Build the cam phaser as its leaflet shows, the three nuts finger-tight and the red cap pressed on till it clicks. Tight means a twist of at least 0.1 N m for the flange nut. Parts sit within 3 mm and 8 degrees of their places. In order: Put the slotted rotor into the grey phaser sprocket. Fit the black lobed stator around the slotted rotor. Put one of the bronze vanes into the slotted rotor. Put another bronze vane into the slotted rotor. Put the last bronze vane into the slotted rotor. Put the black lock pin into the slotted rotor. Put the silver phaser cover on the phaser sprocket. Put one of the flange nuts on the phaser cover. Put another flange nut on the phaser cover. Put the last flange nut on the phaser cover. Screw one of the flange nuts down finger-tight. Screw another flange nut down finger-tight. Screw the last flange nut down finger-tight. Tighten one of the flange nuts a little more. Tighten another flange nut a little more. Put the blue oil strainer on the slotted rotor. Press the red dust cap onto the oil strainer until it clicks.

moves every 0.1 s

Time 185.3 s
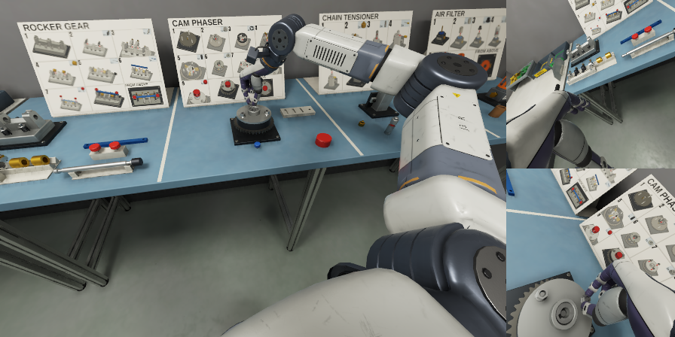C545 R498574399500600499433501574001t514535624i516558625m506544571r490540562l479540557e582537336 L368554253500600500551500414096t515512623i521394624m504394625r487393622l472396602e374549161 E469546

R500500500500549500500t502510497m500500497r500500497l500500498
R500500500500551500500
R500500500500552499500m500500497r500501497l500501498e469483508
R500500500500553499500
R500500500500553499500
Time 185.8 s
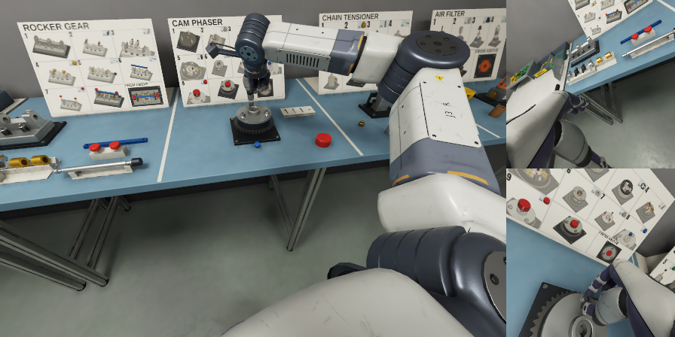C545 R498574399500600499518501598001t515535624i516558625m506544566r490541558l479541553e570530339 L368554253500600500551500414096t515512623i521394624m504394625r487393622l472396602e374549161 E469546

R500500500500553500500t502511496m500500497r500501498l500501498e452491509
R500500499500552500500
R500500499499552499500e448490502
R499501499499552499500m500501499r499501499e445488498
R499500499500552499500e444491495
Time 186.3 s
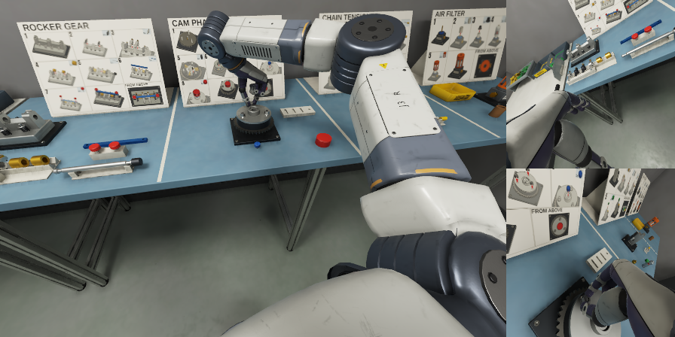C545 R498575398500600499590501543001t515534624i516557625m506544563r490542557l478541551e544525341 L368554253500600500551500414096t515512623i521394624m504394625r487393622l472396602e374549161 E469546

R500500499500545500500e453499496
R500500500500534500500e463501495
R500500500500525500500e468498494
R500501499500523499500e466498491
R500500500500521500500e466500490
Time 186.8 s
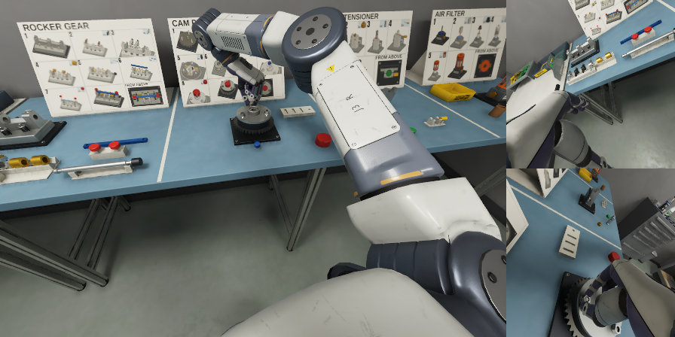C545 R498575398500600500598500483002t515534624i516557625m506545563r490542556l478542551e523524338 L368554253500600500551500414096t515512623i521394624m504394625r487393622l472396602e374549161 E469546

R500499500500512500500
R500499500500504500500
hold
hold
R500500500500494500500t502508498i501493498r500501500
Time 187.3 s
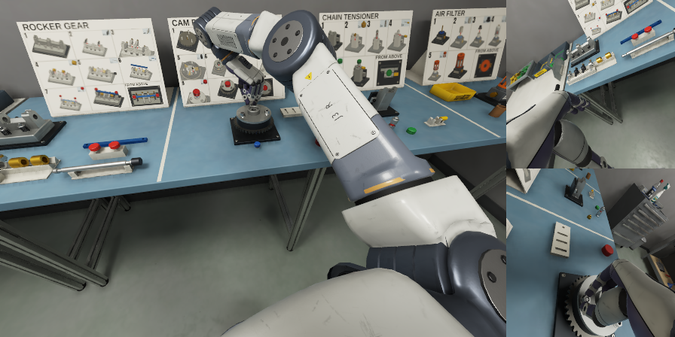C545 R498574398500600500596500472002t515534624i516557625m506545563r490542556l478542551e518524337 L368554253500600500551500414096t515512623i521394624m504394625r487393622l472396602e374549161 E469546

R500500500500486500500t500502499i500498499r500501500
R501500500500472500500t500498500i500501500r500499500e532482502
R501500500500458500500t500496500i500503500r500499500e547480503
R500499500500449501500
R500499500500446501500e556487500
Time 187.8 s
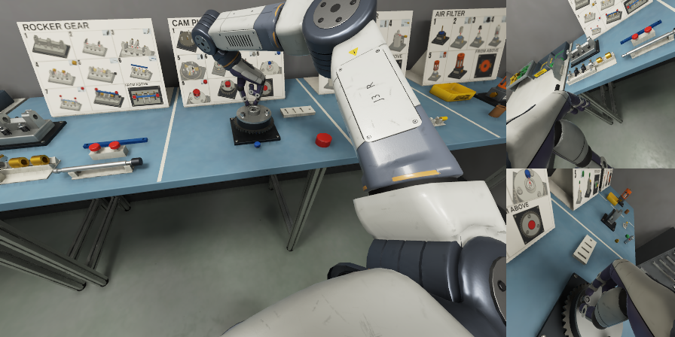C545 R498574398500600500596500528007t515531624i516560625m506545563r490542556l478542551e535515337 L368554253500600500551500414096t515512623i521394624m504394625r487393622l472396602e374549161 E469546

R499500500500445500500e560500502
R500501500500445500500t500501500i500501500m500498503r500500503l500499501e560509502
R500500500500445501500m500498505r500499504l501497503e560515499
R500500500500445501500t500500501i500502500m500499507l501498505
R500500500500445501500i499501500m500500506r500499506
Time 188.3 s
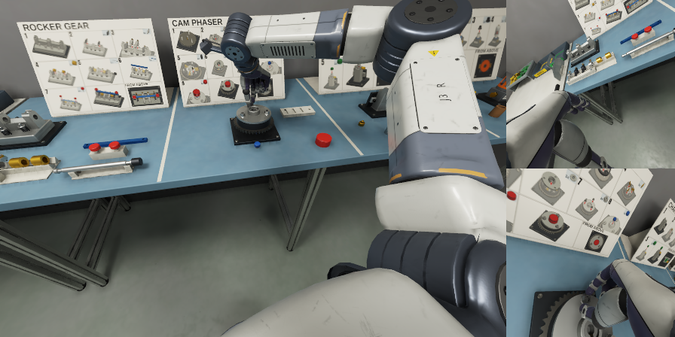C545 R497574398500600500527500596006t515531624i516562625m507543568r490541560l479539554e565520337 L368554253500600500551500414096t515512623i521394624m504394625r487393622l472396602e374549161 E469546

R500501500500445500500m500500503e544518492
R501501501500447500500m500500502r500500504l500500502
R501501501499450501500t500499500m500500502r500500502l500500502
R501502501499452501500
R500502501499455501500m500500502r500500501l500500502
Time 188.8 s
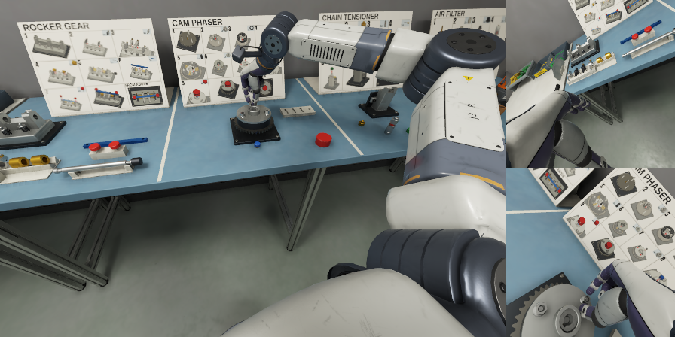C545 R497574398501600500439501579007t515531625i515563625m507543572r490540565l478539558e581530334 L368554253500600500551500414096t515512623i521394624m504394625r487393622l472396602e374549161 E469546

R500501501499455501500m500501502
R499501501499454501500e489530512
R500501500500452500500
R501503500500466500500
R500500500500485501500
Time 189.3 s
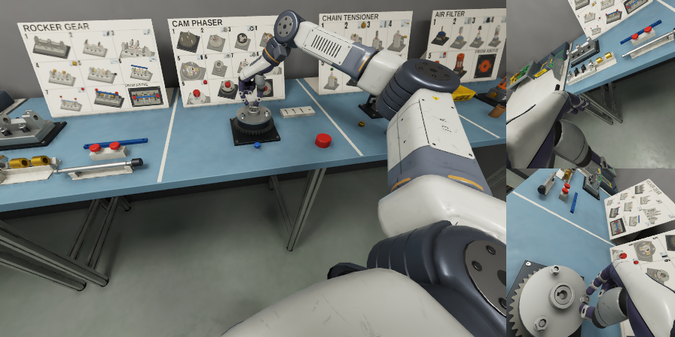C545 R497575398500600501401500514008t515530625i515563625m507544574r490540566l478539559e576541339 L368554253500600500551500414096t515512623i521394624m504394625r487393622l472396602e374549161 E469546

hold
hold
Rt500505500i501496500
R499501500500502500500t500506500i501495500
R499500500500505500500t500506500i501495500
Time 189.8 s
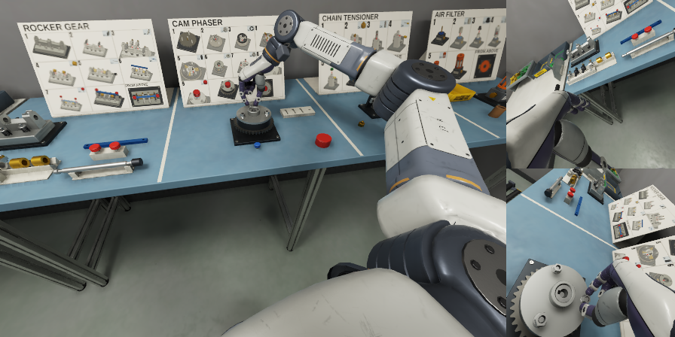C545 R497575399500600500401500512004t515533625i516560626m507544574r490540566l478539559e575541339 L368554253500600500551500414096t515512623i521394624m504394625r487393622l472396602e374549161 E469546

R500499500500509500500t500501499i500495500
R500500500500518500500t500505498i500497499
R500501500500527500500t501509497i501493497m500500498r500500499l501500499
R501500500500536499500t502514496i502490496m500500497r500500497l501500497
R501500500500543500500i502489496
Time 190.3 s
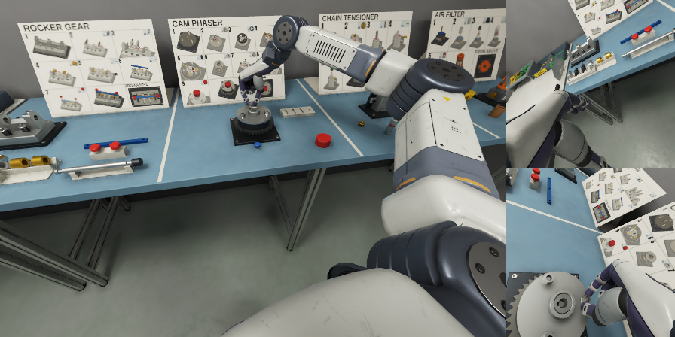C545 R497575399501600500413501549001t514535624i516558625m507544573r490540565l479539558e581539337 L368554253500600500551500414096t515512623i521394624m504394625r487393622l472396602e374549161 E469546

R500500500500547500500m500500497r500500497
R500500500500548500500m500500497r500500497l501501498
R500500500500549500500m500500497l501501498e486485503
R500500500500551500500m500500497r500500497l500501498
R500499500500552500500
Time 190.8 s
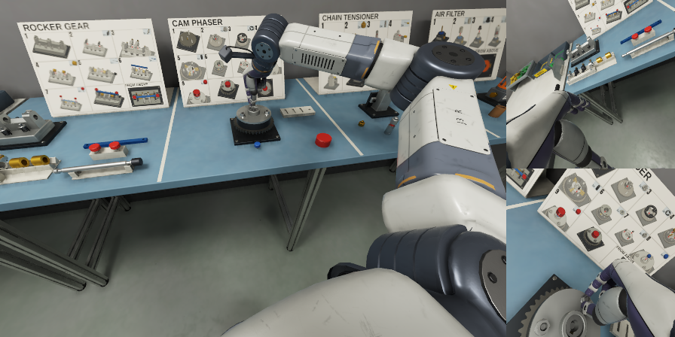C545 R498575399500600499481501598001t515536624i516558625m507544568r490540561l479540555e577533337 L368554253500600500551500414096t515512623i521394624m504394625r487393622l472396602e374549161 E469546

R500500500500552500500m500500497r500501497l500500498e461485510
R500500500500552500500
R500500500500553499500m500500497r500501498l500501498
R500500500499553499500e449494507
R500501500499552499500m500501498r500501498l500501498e446490503
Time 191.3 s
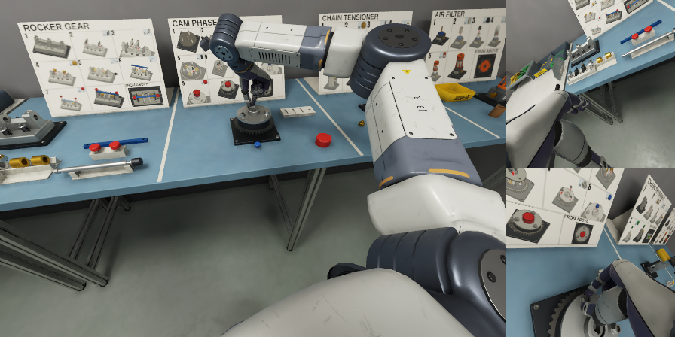C545 R498575398499600500568500573001t514535624i516558625m507544565r490541558l478541552e555528342 L368554253500600500551500414096t515512623i521394624m504394625r487393622l472396602e374549161 E469546

R500501500499552499500e445487498
R500500499499553500500e444491496
R500500500500545500500t503513496m500500499r499502499e452499496
R500500500500534500500e462501495
R500500499499526500500e467498493
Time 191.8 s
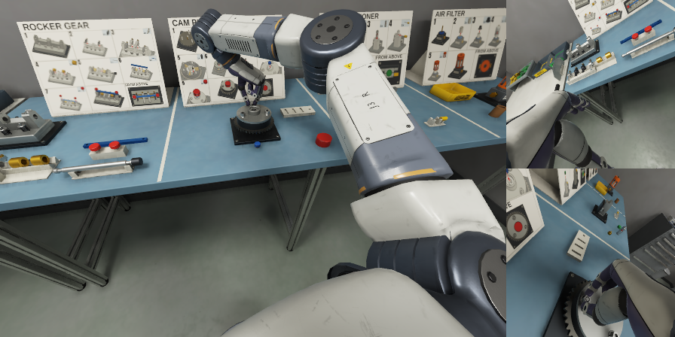C545 R498574398500600500600500500001t514535624i516558625m507545563r490543556l478541551e530524340 L368554253500600500551500414096t515512623i521394624m504394625r487393622l472396602e374549161 E469546

R501501499499523500500e466497492
R500500500500520500500e466499491
R500500500501512500500
R500500500500504500500
hold
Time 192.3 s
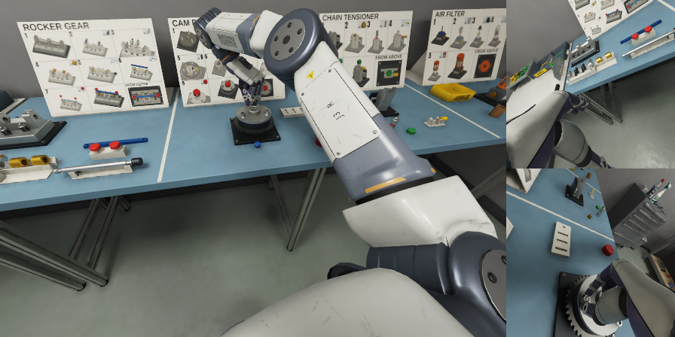C545 R498574398499600500596501472001t515535624i516558625m507545563r490543556l478541551e518524337 L368554253500600500551500414096t515512623i521394624m504394625r487393622l472396602e374549161 E469546

hold
R500500500500494500500t503509498i501493498
R501500500500487500500t501502499i500498499e515489500
R501500500500472500500t500498500i500501500e532483503
R501500501500458500500t499497500i500503500e545480502
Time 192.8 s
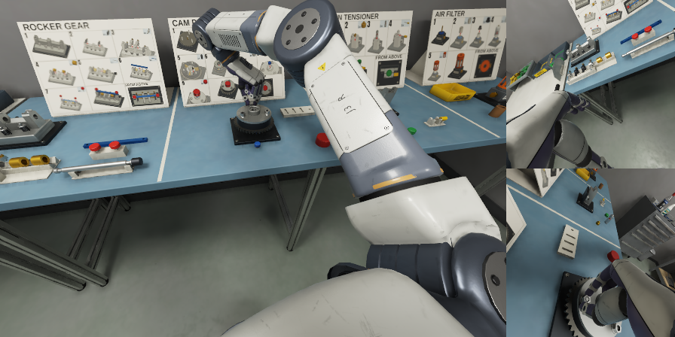C545 R498574398500600499600500492003t516533625i516559625m507545563r490543556l478541551e525520337 L368554253500600500551500414096t515512623i521394624m504394625r487393622l472396602e374549161 E469546

R500500500500449500500t499497500i500504500
R500500500500446500500e556488500
R500500499500445501500i500501500e561499502
R500500500500445501500t500499500m500499503r500498502l500499501e562508501
R500500500500444501500i499500500m500500504r500499504l500499503e560515499
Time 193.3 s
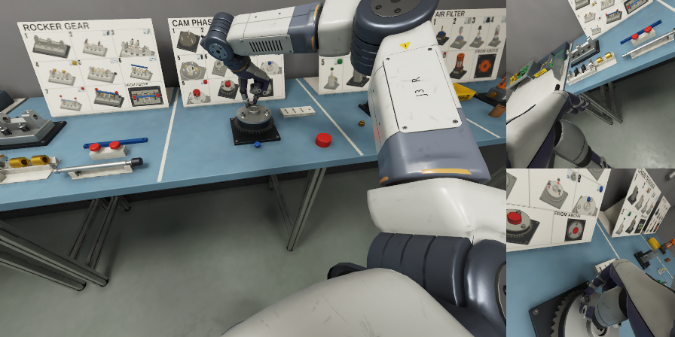C545 R498575398500600499563500578008t515531625i516562625m507545563r490543556l478541551e553516337 L368554253500600500551500414096t515512623i521394624m504394625r487393622l472396602e374549161 E469546

R500500501500445500500m499499508r500498507l501498506
R500500501500444500500i499501500l500500504
R500500500500445501500m499501504r500499503l500500502
R501501500500447501500m500500502r500500502l500500502e537519493
R501502500500450501500m500500502r500500502
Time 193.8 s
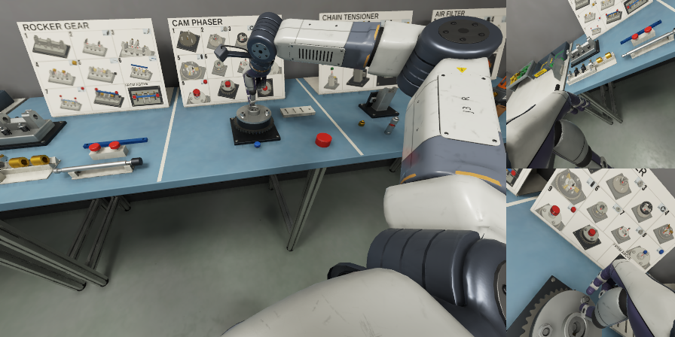C545 R497574398501600500469500595007t515531624i515563625m506544571r490541563l478540556e578526335 L368554253500600500551500414096t515512623i521394624m504394625r487393622l472396602e374549161 E469546

R501501501499453501500m500500502
R500501501499454501500m500500502r500500502l501500501
R500501502499455501500m500500502l501500501e498523507
R499501501500453501500e489531512
R500501500499452500500r500499501l500500501
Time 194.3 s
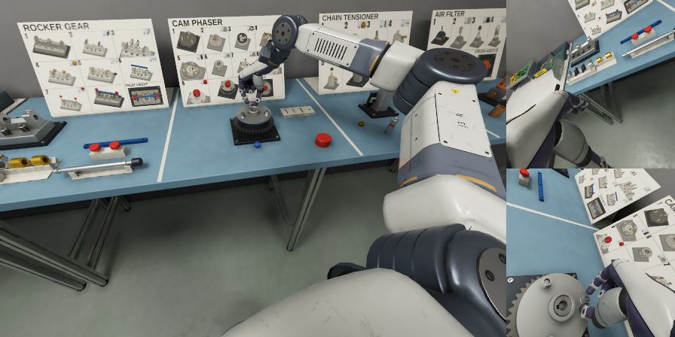C545 R497574399501600501409500541008t515530625i515563625m506544574r490541565l479540558e580538337 L368554253500600500551500414096t515512623i521394624m504394625r487393622l472396602e374549161 E469546

R500502500499465501500
R499500500500485501500
hold
hold
Rt500505500i500497500
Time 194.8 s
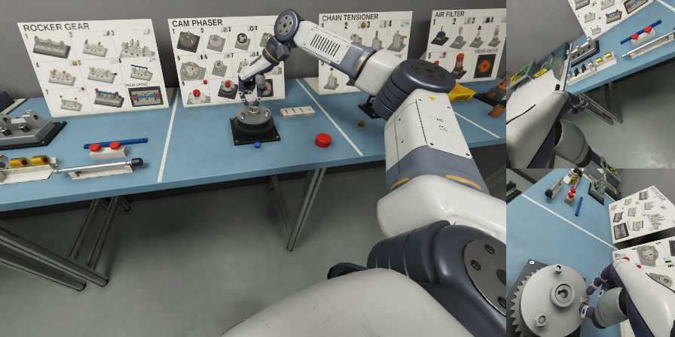C545 R497574399500600500401500511008t515530625i515563625m506544574r490540566l478540559e575541340 L368554253500600500551500414096t515512623i521394624m504394625r487393622l472396602e374549161 E469546

R500501501500502500500t500506500i501495500
R500500500500505500500t500506500
R501500500500510500500t500501500i501495500
R500500500500518500500t500502499i500498500
R500501500500527500500t501507498i500495498m500500499r500500499
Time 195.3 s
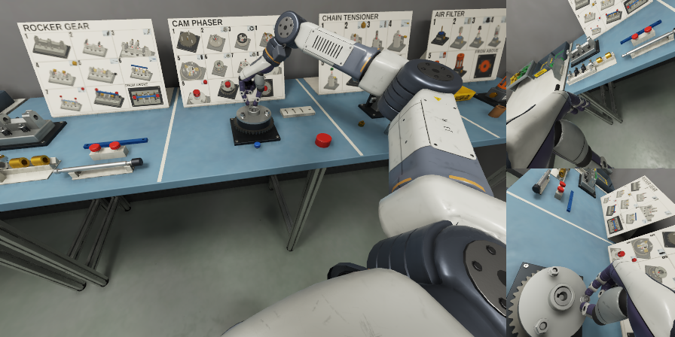C545 R497575399500600500403500526003t515533625i516559626m506544574r490540566l478540559e578541338 L368554253500600500551500414096t515512623i521394624m504394625r487393622l472396602e374549161 E469546

R500500500500536499500t501511497i501492497m500500497r500500497l501500498
R501500500500543500500t502514496i501489496
R500500500500547500500i502489496m500500497r500500497l501500497
R500500500500548500500m500500497r500500497
R500500500500549500500i502488496m500500497l500500498
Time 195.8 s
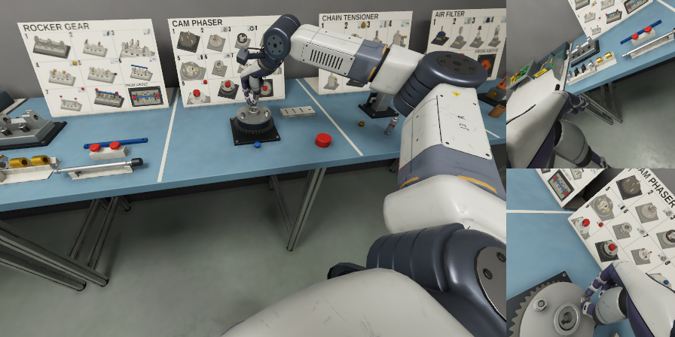C545 R498575399501600500447501585001t514536625i516559625m506544570r490540562l479540556e581536336 L368554253500600500551500414096t515512623i521394624m504394625r487393622l472396602e374549161 E469546

R500500500500551500500m500500497r500500497l500500498e477484506
R500500500500552500500
R500500500500553500500i502489496m500500497r500501497l500501498
R500500500500553500500e455487510
R500500500500552499500t503512496m500500497r500501498l500501498
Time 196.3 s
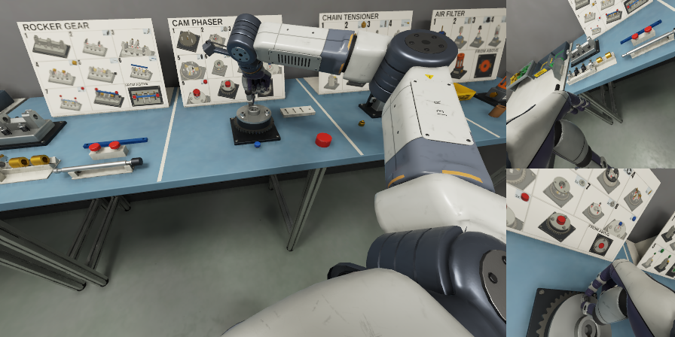C545 R498575399499600500536500593001t514535625i517558625m506544566r490540559l478540553e565529340 L368554253500600500551500414096t515512623i521394624m504394625r487393622l472396602e374549161 E469546

R500500500499553499500
R499501500499553499500t503513496m500500497r500501498l500501498e446491503
R499501500499552499500e444484497
R500500500499552499500e444489495
R500500500499546500500t505513496i501490497m500501499r500502499e452500496
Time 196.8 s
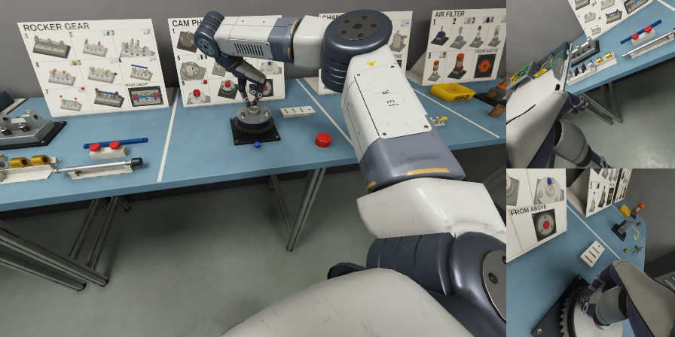C545 R498575399500600500597500526001t514535625i517558625m506544563r490541556l478542551e538524341 L368554253500600500551500414096t515512623i521394624m504394625r487393622l472396602e374549161 E469546

R500501500499534500500e463501494
R500501499500526500500e467498493
R501501499500524500500e466497492
R500501500499521500500e466501491
R500500501500513500500
